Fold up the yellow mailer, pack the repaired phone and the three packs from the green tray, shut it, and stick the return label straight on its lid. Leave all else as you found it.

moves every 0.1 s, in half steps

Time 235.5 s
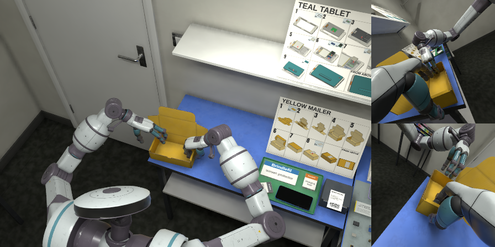C553 R493918512496600502408496538004t522548651i530571653m507574653e567903412 L441901528527596490405528516100t521502653i530382655m506382654e326914485

R541502502 L505500515483474485500
R541500502498502499500 L507500514483474485500
R543500500 L507500514483476485500
R544500501e515488483 L507498514483476485500
R544502501t502520493m500493498 L507498514485474487500
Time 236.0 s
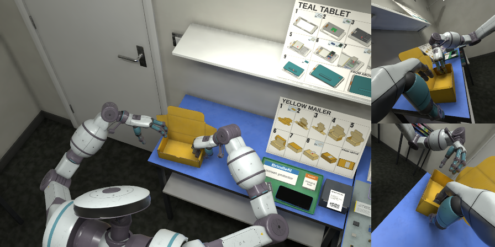C553 R503918513497600501408496539004t522548651i530571654m507574653e570901408 L443900531541590484409540491100t521502653i530382655m506382654e323920480

R544500504500502500500 L505498512485474487500
R544500504 L505500512485476487500
R544500504 L504500514483476485500
R544500504i499487495m500492496 L505500512482476487500
R544500501 L503506508480476490500
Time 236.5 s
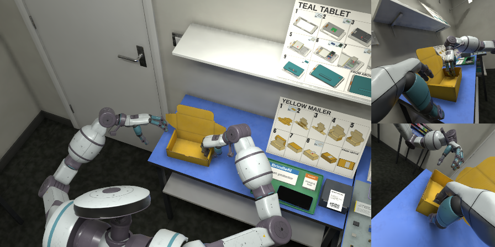C553 R514918514496600501408496540004t522548652i530571654m506574653e572900405 L445900534554582481418546465100t521502653i530382655m506382654e321925474

R540500500 L503510505475478492500
R524500500 L503514505474480493500
L502512507474482493500
R499500502501502498500 L502512507474482493500
L501510508473482492500
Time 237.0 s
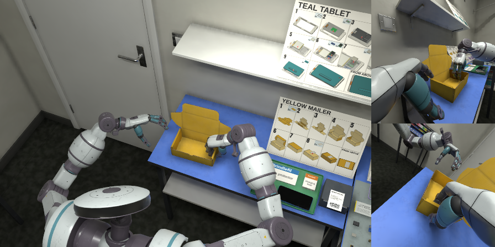C553 R518918514497600502409496541004t522548652i529571654m506573653e573899404 L446902536563573473429540442100t521502653i530382655m506382654e319929470

L503512508473480492500
L503514508474480493500
L505514507474482493500
L503512508474482493500
L505512507473480495500
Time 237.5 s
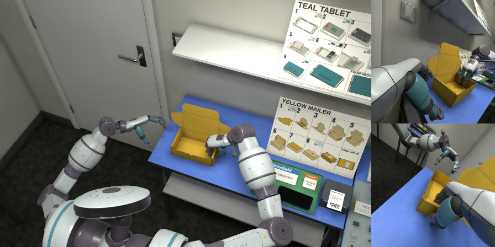C553 R518918514497600502409496541004t522548652i529571654m506573653e573899404 L447905538572562468442528424100t521502653i530382655m506382654e319932466

L503510505473480495500
L503512505474480493500
L503512505473482492500
L505512504474482493500
L505512504474482493500
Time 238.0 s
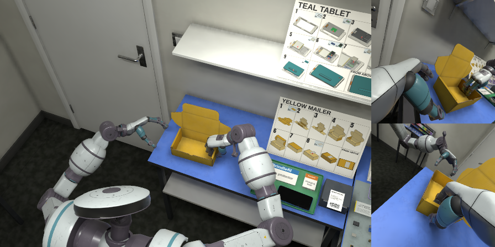C553 R518918514497600502409496541004t522548652i529571654m506573653e573899404 L448907539580549467457511411100t521502653i530382655m506382654e318936463

L505514504474480493500
L505512504476482494500
hold
L502500501496496499500
L500500500
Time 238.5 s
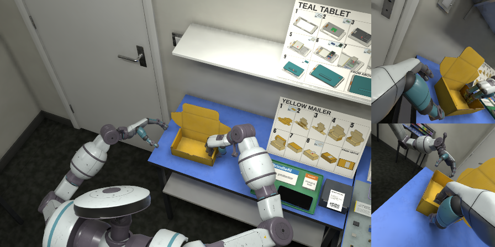C553 R518918514497600502409496541004t522548652i529571654m506573653e573899404 L449909540585542469466500406100t521502653i530382655m506382654e319938460

hold
Rt503517493i500489496
R501498498t501508497i500495498m500497498
Rt500499500i499500500m500501500
Ri500501500
Rm500501500
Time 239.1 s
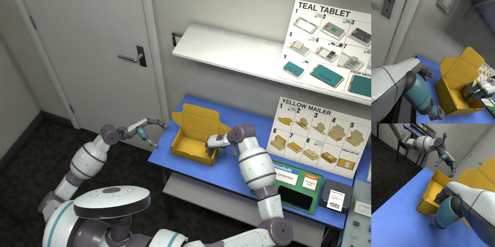C553 R518918514497600502409496541008t522546652i529573654m506575653e573899404 L449909539585542469466500406100t521502653i530382655m506382654e319938460

Rt500500499i500501500m500501500
Rt500499500i500502500m500502500
Rt500493500i500506500m500506500
Rt500486501i500511500m500510501
Rt500484501i500513500m500512501
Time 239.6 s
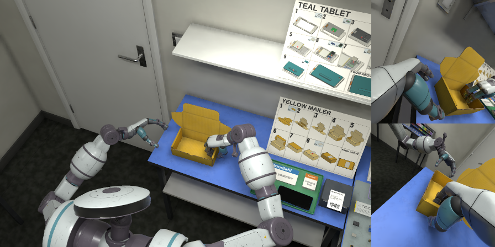C553 R518918514497600502409496541025t522537652i529581654m506583654e573899404 L449909539585542469466500406100t521502653i530382655m506382654e319938460

Rt500485501i500513501m500512501
Rt500488500i500511500m500512500
Rt500488500i500511500m500512500
Rt500488500i500511500m500512500
Rt500488500i500512500m500512500
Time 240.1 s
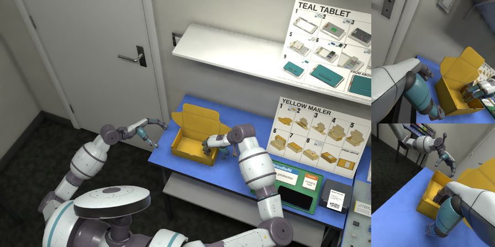C553 R518918514497600502409496541063t521517653i529600654m506601654e573899404 L449909540585542469466500406100t521502653i530382655m506382654e319938460

Rt500488500i500511500m500511500
Rt500489500i500510500m500510500
Ri500506500m500505500
Rm500501500
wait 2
R500498500
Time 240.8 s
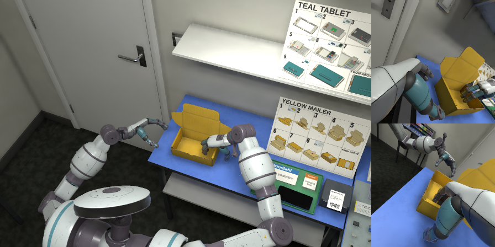C553 R518918514497600502409496541086t521504653i530611654m506611654e573899404 L449909539585542469466500406100t521502653i530382655m506382654e319938460

R498494499
R500486497
R501478498
R503470500
R500468500
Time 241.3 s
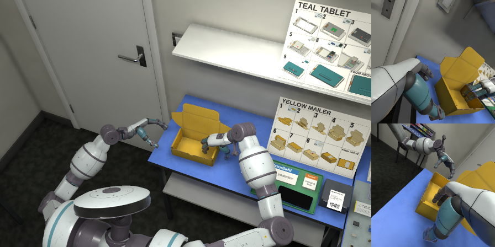C553 R518914513497600502409496541086t521504653i530611654m506611654e574897404 L449909539585542469466500406100t521502653i530382655m506382654e319938460

R503456497
R507442495e508470509
R511430494
R512430489
R527448484497508500500
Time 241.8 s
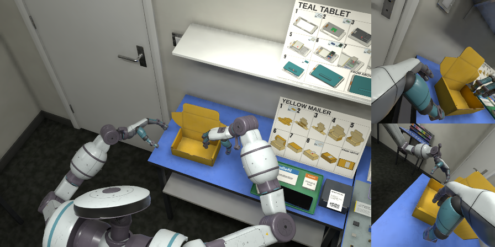C553 R520900512497600502409496541086t521504653i530611654m506611654e575891406 L449909539585542469466500406100t521502653i530382655m506382654e319938460

R547476477497522500500
R560496471498532499500
R564500466498534499500
R562496469498534499500e531482429
R558498471500534500500
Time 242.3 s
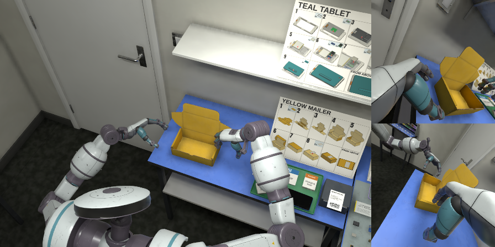C553 R534896505498600501421498562086t521504653i530611654m506611654e582888393 L449909539585542469466500406100t521502653i530382655m506382654e319938460

R558498471498534499500
R558502471498534499500
R563500473500534497500
R566500473500534497500
R566498473498534499500
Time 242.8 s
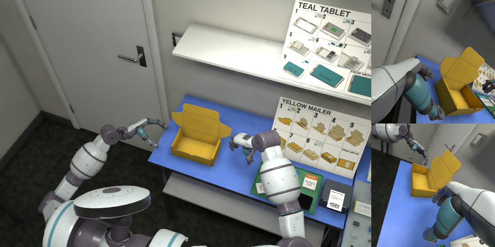C553 R549896498500600500443499582086t521504653i530611654m506611654e587884376 L449909539585542469466500406100t521502653i530382655m506382654e319938460

R563498473498534499500
R569500476500532500500
R575506478500532500500e509476444
R581508478500532500500
R580506472501532498500
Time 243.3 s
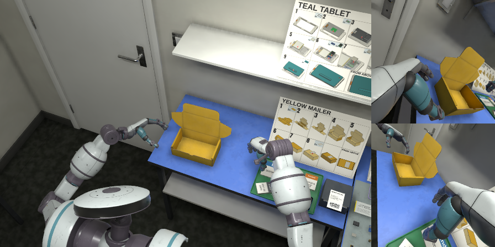C553 R567897492499600500469500595086t521504653i530611654m506611654e590878362 L449909540585542469466500406100t521502653i530382655m506382654e319938460

R580506469501532498500
R580504469501532498500
R580506472498532499500
R582508474498532499500
R583510475500532500500
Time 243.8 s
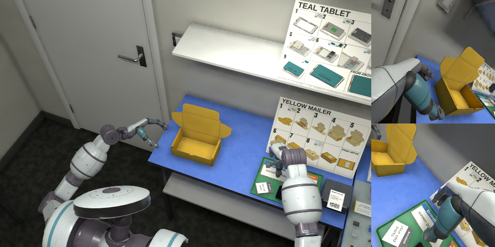C553 R588898485500600500496500600086t521504653i530611654m506611654e591873350 L449909539585542469466500406100t521502653i530382655m506382654e319938460

R582508474501532498500
R582504474501532498500
R579506477498532499500e500478473
R579504477498532499500
R578504478501532498500
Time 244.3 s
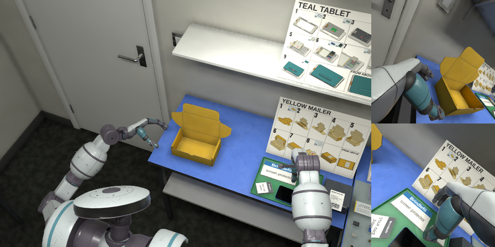C553 R608900479499600500524501597086t521504653i530611654m506611654e591868343 L449909539585542469466500406100t521502653i530382655m506382654e319938459

R567514482501524498500
R550526488501514498500
R538536493498506499500
R535538494498506499500
R534538495
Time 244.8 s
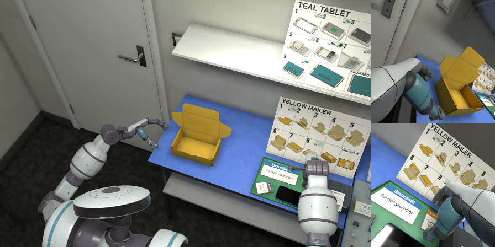C553 R621906476499600500537501593086t521504653i530611654m506611654e590868341 L449909540585542469466500406100t521502653i530382655m506382654e319938459

R534538495501506498500
R524530497
hold
hold
hold
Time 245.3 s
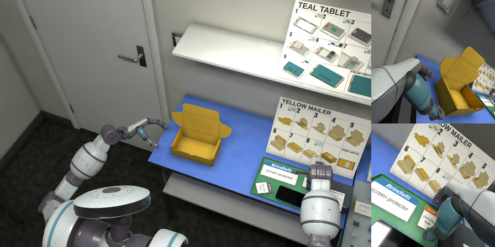C553 R626912475500600500539500592086t521504653i530611654m506611654e590869340 L449909540585542469466500406100t521502653i530382655m506382654e319938459

hold
R500512500
R501524498
R500532497
R501528498
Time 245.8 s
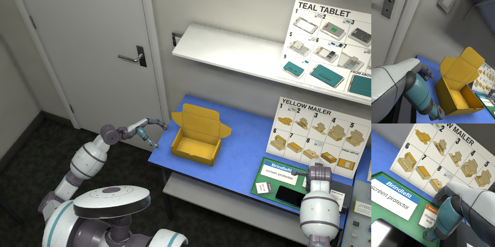C553 R626915475500600500539500592086t521504653i530611654m506611654e590869340 L449909540585542469466500406100t521502653i530382655m506382654e319938459

R501520498
R501512498
R501508498
R500508497
R500506497
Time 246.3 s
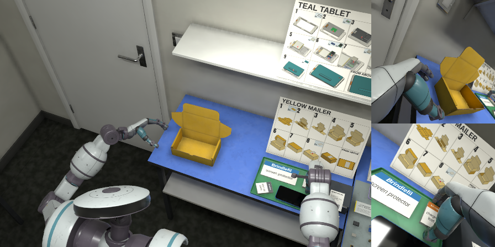C553 R626919474500600500539500592086t521504653i530611654m506611654e590869339 L449909539585542469466500406100t521502653i530382655m506382654e319938459

R500506497
R500504500m500501500
R500504500
hold
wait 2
R503502503t500505500i500496500m500497500
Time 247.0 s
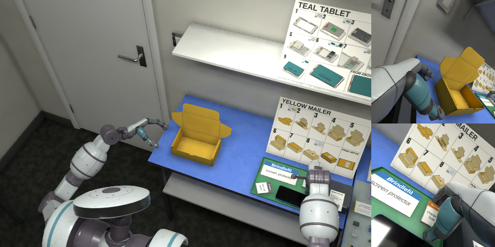C553 R626919474500600501539499592086t521504653i530611654m506610654e590869338 L449909539585542469466500406100t521502653i530382655m506382654e319938459

R502502504t500507500i500494500m500495500
R502502504m500495500
Rt500506500i500495500m500495500
Rt500505500i500495500m500495500
Rt500501500i500499500m500500501
Rt500505500i500497500m500499500
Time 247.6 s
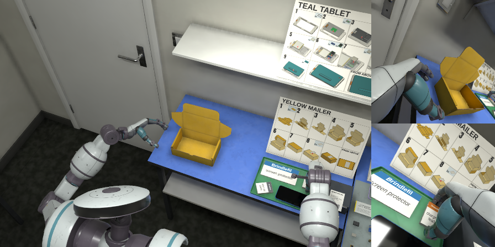C553 R626920475500600500539500592074t522511653i529604654m506605655e590870339 L449909539585542469466500406100t521502653i530382655m506382654e319938459

R500498500t500510500i500495500m500498500
R499494502t500513500i500493500m500496499
R499492502
R497490500t501513500i500491500m500495499
R497492500
R497490500
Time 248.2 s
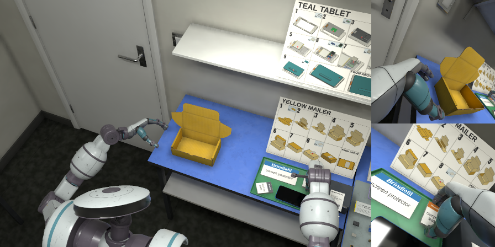C553 R626918475500600500539500592071t521513653i530604655m506604654e590869339 L449909540585542469466500406100t521502653i530382655m506382654e319938459

R496484502
R492472503
R486464507
R483460507
R485460505
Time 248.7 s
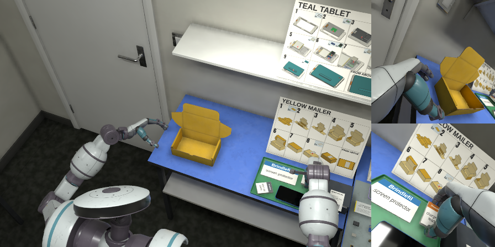C553 R623911476500600500539500592071t521513654i530603655m506604654e590869340 L449909539585542469466500406100t521502653i530382655m506382654e319938459

R486460504
R490468502
R494482500
hold
hold
hold
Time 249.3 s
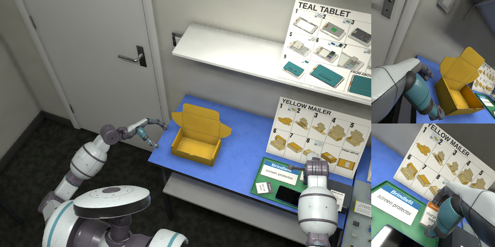C553 R621905476500600500539500592071t521513654i530603655m506604654e590868341 L449909540585542469466500406100t521502653i530382655m506382654e319938459

R465488512500490500500
R428474522500478500500e502500515
R400464529500472500500
R398462528500472500500
R404474530499470502500
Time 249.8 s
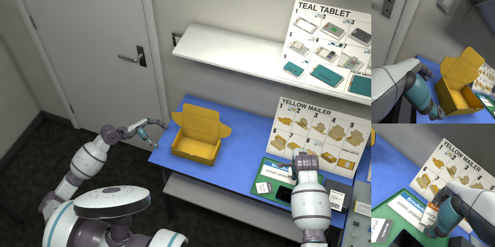C553 R605899481501600500524500597071t521513654i530603655m506604654e591869344 L449909540585542469466500406100t521502653i530382655m506382654e319938460

R417490531499468502500
R423500533499466502500
R423500533500466500500e500518540
R421498529502466501500
R420500528500466503500
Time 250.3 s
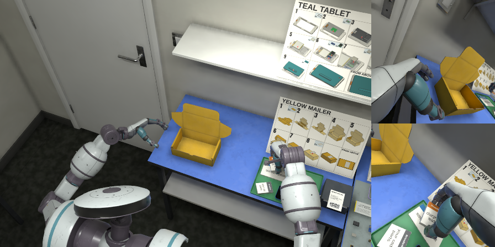C553 R584898489501600500495500600071t521513654i530603655m506604654e591874354 L449909540585542469466500406100t521502653i530382655m506382654e319938460

R421500526499466502500
R421502529499466502500
R421498529500468500500
R421496529500468500500
R421496529500468500500e492516557
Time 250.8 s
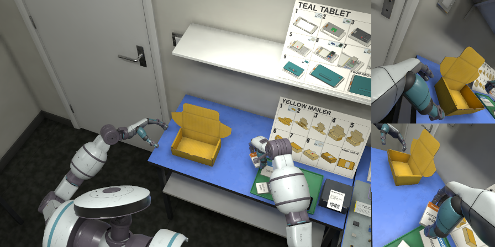C553 R564897496501600500467500594071t521513654i530603655m506604654e589881367 L449909540585542469466500406100t521502653i530382655m506382654e319938460

R420500531499466502500
R421500532500466503500
R424500532500466503500
R425498530500468500500
R425498527500468500500
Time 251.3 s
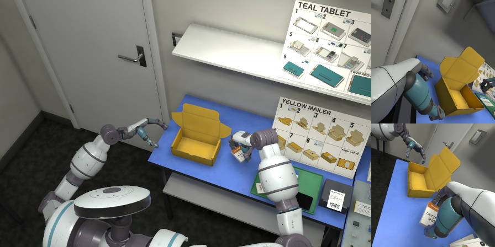C553 R545897503500600500441500581071t521513654i530603655m506604654e585885383 L449909539585542469466500406100t521502653i530382655m506382654e319939460

R421498526500468500500
R421498526499468502500e476510567
R418500532499470502500
R417500536500474500500
R417502539500476500500
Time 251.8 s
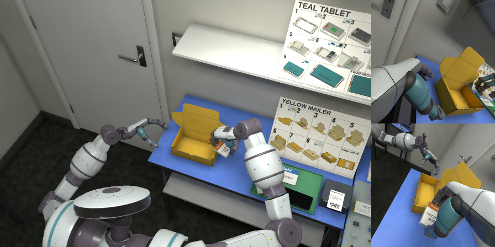C553 R525897511500600500422500562071t521513654i530603655m506604654e579889401 L449909539585542469466500406100t521502653i530382655m506382654e319938460

R419500541500478500500
R420502539502478501500e463504572
R419504538502478501500
R417504536500478500500
R421500535500478500500
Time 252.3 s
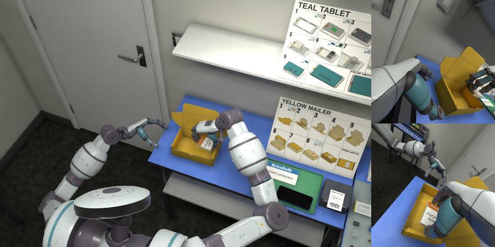C553 R504898520500600500411500546071t521513654i530603655m506604654e569890419 L449909539585542469466500406100t521502653i530382655m506382654e319939460

R442510524
R467520513
R481528507502500501500
R482530505
R487542502
